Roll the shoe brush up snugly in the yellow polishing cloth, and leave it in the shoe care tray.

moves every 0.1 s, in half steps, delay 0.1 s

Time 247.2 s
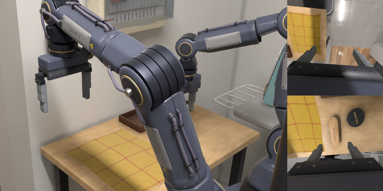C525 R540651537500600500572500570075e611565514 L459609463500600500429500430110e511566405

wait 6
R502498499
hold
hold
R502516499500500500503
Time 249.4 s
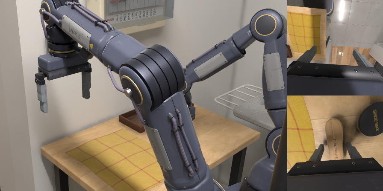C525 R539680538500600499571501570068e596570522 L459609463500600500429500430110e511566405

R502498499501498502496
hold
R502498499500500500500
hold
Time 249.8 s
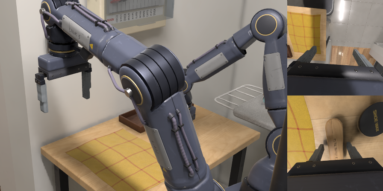C525 R539680538499600500571501571068e596570522 L459609463500600500429500430110e511566405

R502498499500500500496
hold
R502500499500500500496
hold
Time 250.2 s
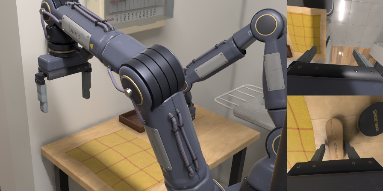C525 R539680538500600500571501571056e596570522 L459609463500600500429500430110e511566405

R500498500500500500496
hold
R502498499500500500496
hold
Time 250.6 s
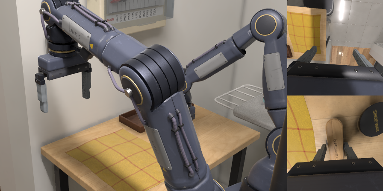C525 R539680538500600499571501571048e596570522 L459609463500600500429500430110e511566405

R502500499500500500496
hold
R503500500501500502496
R503498500
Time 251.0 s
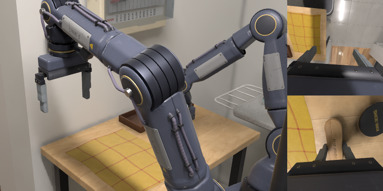C525 R539680538500600499571501571043e596570522 L459609463500600500429500430110e511566405

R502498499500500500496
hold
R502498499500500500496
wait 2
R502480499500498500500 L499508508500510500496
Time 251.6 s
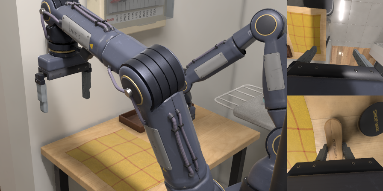C525 R539680538500600500571501571042e596570522 L459609463500600500429500430110e511566405

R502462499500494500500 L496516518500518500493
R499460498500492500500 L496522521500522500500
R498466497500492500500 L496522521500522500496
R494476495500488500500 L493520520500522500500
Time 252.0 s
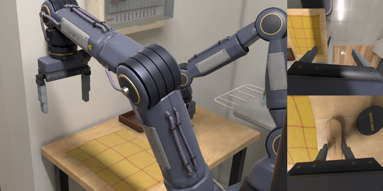C525 R539674537500600500568501573043e599569520 L459613466500600500421500438103e509566408

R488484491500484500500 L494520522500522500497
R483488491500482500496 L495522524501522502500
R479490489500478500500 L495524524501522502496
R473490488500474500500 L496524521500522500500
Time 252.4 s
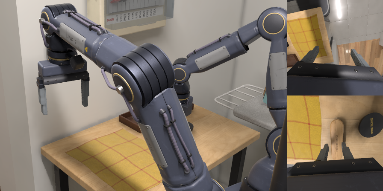C525 R536670536500600500560500580038e600569520 L457617471500600500412500452096e506567411

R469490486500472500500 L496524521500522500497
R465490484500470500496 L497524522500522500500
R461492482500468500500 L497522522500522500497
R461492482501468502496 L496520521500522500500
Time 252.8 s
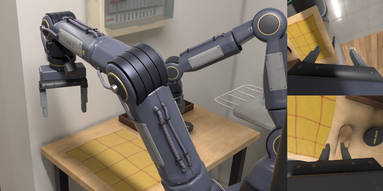C525 R529668533500600499542500591030e595570521 L456623476500600500405500467089e504568414

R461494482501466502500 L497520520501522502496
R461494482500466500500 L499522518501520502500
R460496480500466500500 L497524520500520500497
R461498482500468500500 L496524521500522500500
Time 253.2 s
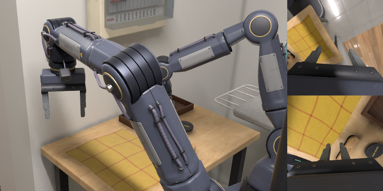C525 R520667530500600500518500598026e589572522 L455628480500600500401500483082e501569417

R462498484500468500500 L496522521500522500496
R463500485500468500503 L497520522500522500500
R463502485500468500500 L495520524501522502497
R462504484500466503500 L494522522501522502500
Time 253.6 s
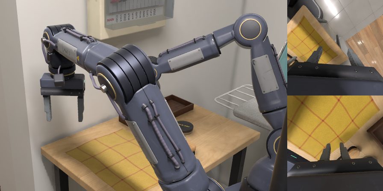C525 R511667526501600500494500600026e582575523 L453633485500600499400500499075e498571421

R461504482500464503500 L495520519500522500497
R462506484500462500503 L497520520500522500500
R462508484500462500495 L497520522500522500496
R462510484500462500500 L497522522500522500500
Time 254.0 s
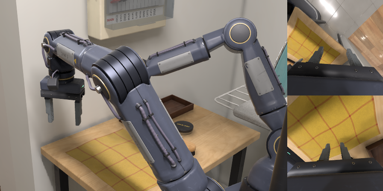C525 R503668523500600500467501594029e575579524 L452638490500600500401500516069e495573425

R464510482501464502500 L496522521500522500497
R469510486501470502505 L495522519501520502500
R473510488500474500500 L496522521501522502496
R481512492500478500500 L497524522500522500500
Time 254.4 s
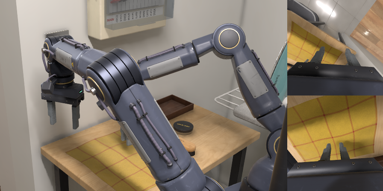C525 R494671519500600500444500583024e568584524 L450643495500600500405500532062e492576429

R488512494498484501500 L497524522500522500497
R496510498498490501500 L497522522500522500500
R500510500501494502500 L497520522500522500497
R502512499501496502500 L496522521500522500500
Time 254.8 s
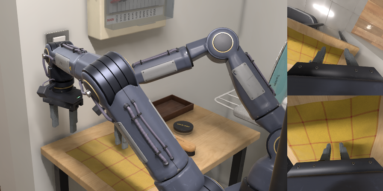C525 R491673518500600499434501575024e564587524 L449649500500600500412500548055e489579433

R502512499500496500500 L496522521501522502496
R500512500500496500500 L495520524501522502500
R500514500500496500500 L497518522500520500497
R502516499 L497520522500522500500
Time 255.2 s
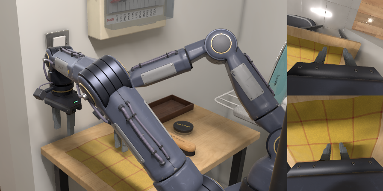C525 R491676518500600500431500572024e563588525 L448654505500600500421500561048e487583437

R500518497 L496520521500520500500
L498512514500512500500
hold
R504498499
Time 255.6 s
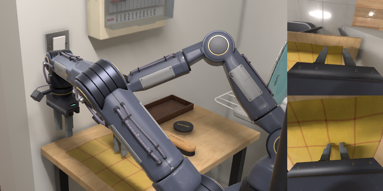C525 R490680518500600499430501572024e562589525 L447658509500600499430501571045e484586441

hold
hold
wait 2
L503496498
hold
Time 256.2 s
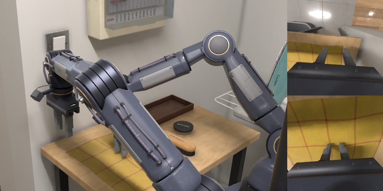C525 R491680518500600500430501572024e562589525 L447658509500600500430500571045e484586441

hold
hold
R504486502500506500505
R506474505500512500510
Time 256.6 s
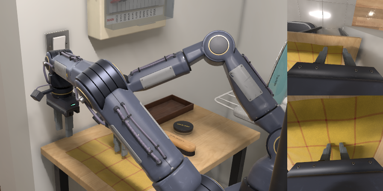C525 R491680518500600500431501572024e562589525 L447657509500600500430500571045e485586441

R510470507500516500500
R512474506500518500515
R518476507501520502500
R523478507500522500505
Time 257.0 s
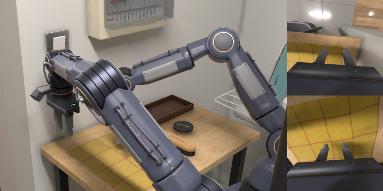C525 R493674519500600500440500580039e565586524 L447657509500600500430500571045e484586441

R530478513500524500500
R532480516500526500504
R537480515500530500500
R541482514500532500505
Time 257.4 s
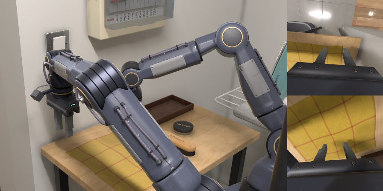C525 R499669522500600500457500590048e571582524 L447657509500600499430500571045e484586441

R544482514500532500500
R545484516500532500503
R546486518500534500500
R545490516500534500503
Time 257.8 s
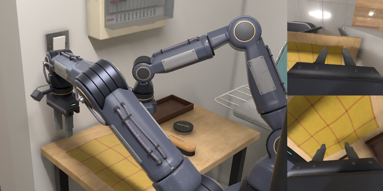C525 R508666526500600500480500598056e579577523 L447657509500600499430500571045e484586441

R542490516499532498500
R539492515499530498503
R539494515500532500500
R540498512500534500500
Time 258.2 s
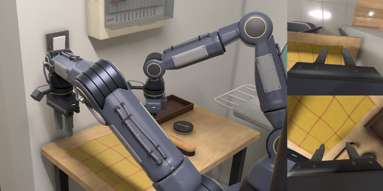C525 R516665529500600499504501600062e586573522 L447657509500600499430500571045e484586441

R544500514500534500500
R545500516500534500504
R545500516500536500500
R545500513502536499500
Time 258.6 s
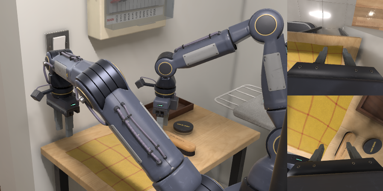C525 R525665532499600499530501596066e594570521 L447657509500600499430500571045e484586441

R544502512502536499500
R540504510500534500503
R536504510500528500500
R529506511500524500500
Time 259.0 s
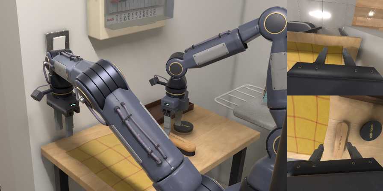C525 R534666535500600500553500585070e600568519 L447657509500600499430500571045e484586441

R520506507500520500500
R515510503500514500500
R510514503500508500500
R505522504500506500500
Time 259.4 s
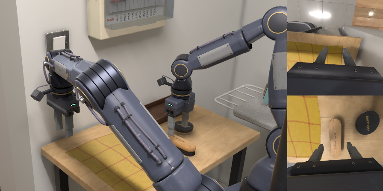C525 R538668537500600500564500577069e603567518 L447657509500600499430500571045e484586441

R503532500
R502540499500502500500
R502548499500502500500
R502548499500502500500
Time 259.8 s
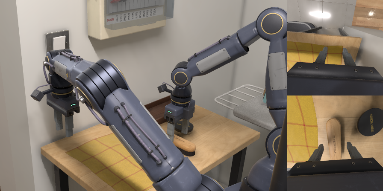C525 R538675537500600500566500575069e599569520 L447657509500600499430500571045e484586441

R503532498
hold
hold
hold
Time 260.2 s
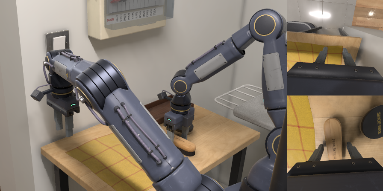C525 R538681537500600500566500575069e595570522 L447657509500600499430500571045e484586441

R500498500500500500493
hold
hold
hold
R502500499500500500493
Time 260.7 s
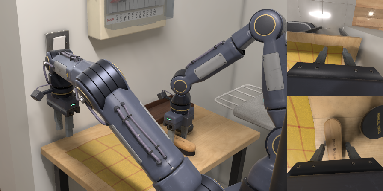C525 R538681537500600500566500575063e595570522 L447657509500600499430500571045e484586441

hold
R502498499500500500493
hold
R502498499500500500493
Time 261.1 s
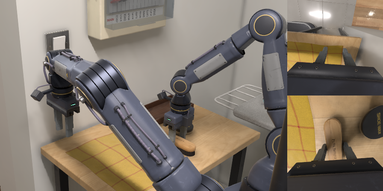C525 R538681537500600500566500575049e595570522 L447657509500600499430500571045e484586441

hold
R502500499500500500493
hold
hold
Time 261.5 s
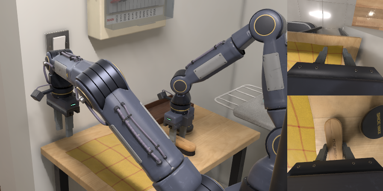C525 R538681537500600500566500575042e595570522 L447657509500600499430500571045e484586441

hold
R502486499
R499472498
R499466498501498502500
R499470498501496502500
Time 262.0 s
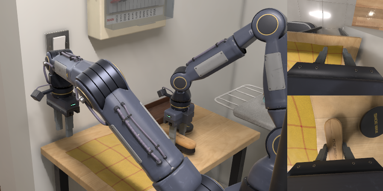C525 R538677537500600500566500575042e597570521 L447657509500600499430500571045e484586441

R498474497500496500500
R496476495500496500500
R494478495500490500500
R487480493500484500500
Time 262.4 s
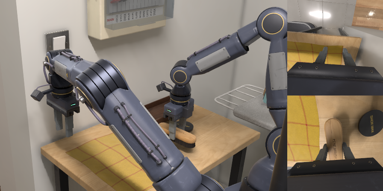C525 R537672537500600500564500577042e600568520 L447657509500600499430500571045e484586441

R480484490500478500500
R479486489500476500500
R488490491500484500500
hold
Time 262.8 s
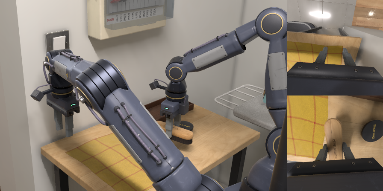C525 R533669535500600500551500586042e598569520 L447657509500600499430500571045e484586441

hold
hold
R484496495500484500500
R466494488500470500500
R459496483500466500500 L502500499
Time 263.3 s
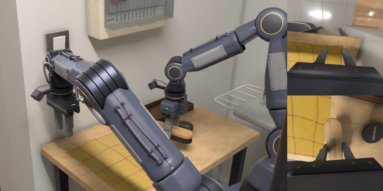C525 R532668534500600500546500589042e597569520 L447657509500600499430500571045e484586441

R458498482500466500500
R459498483501466502500
R459498483501466502500
R459498483500466500500
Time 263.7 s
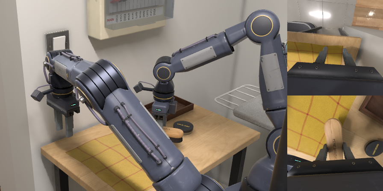C525 R522668531500600500522500598042e590571522 L447657509500600499430500571045e484586441

R462498484500468500500
R463498485500468500500
R466498486501470502500
R465500484500468503500
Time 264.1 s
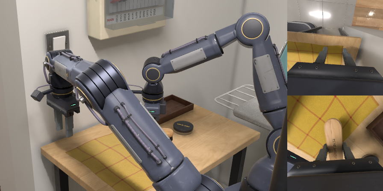C525 R514668528500600500497500600042e584574523 L447657509500600500430500571045e484586441

R464500482498466501500
R462502484500466500500
R459504483500466500500
R459506483500466500500
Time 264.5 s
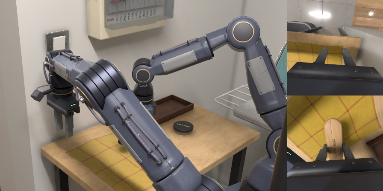C525 R505668524500600499473501596042e577578524 L447657509500600499430500571045e485586441

R462506484501466502500
R463508485501468502500
R467508487500470500500
R473510488500472500500
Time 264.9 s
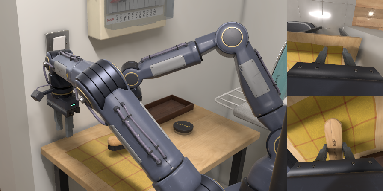C525 R497670521500600500449500586042e570582524 L447657509500600500430500571045e485586441

R477510490501476502500
R486510491501482502500
R492510493498488501500
R498510497498492501500
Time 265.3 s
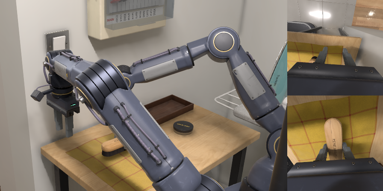C525 R491673519500600500435500576042e565586524 L447657509500600500430500571045e485586441

R499512498500496500500
R503512498500498500500
R503510498500498500500
R504512499500498500500
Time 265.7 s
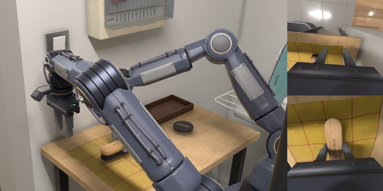C525 R491676518500600499432500573042e563587525 L447657509500600500430500571045e485586441

R504514499500498500500
R504516499
R504516499
hold
